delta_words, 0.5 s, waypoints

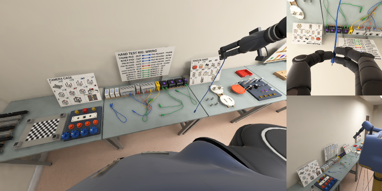R 456 287 509, -13 78 61, -98 0 -20, 2, tips 0 -14 158, 15 10 160, -15 11 161. Base. Head -12 52. Camera 871, 0 79 61, 100 1 0

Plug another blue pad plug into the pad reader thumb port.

R left 36 up 18 away 72 tipaway 15 tipleft 3 close 2t500507496i500495497m500492496 B500500500
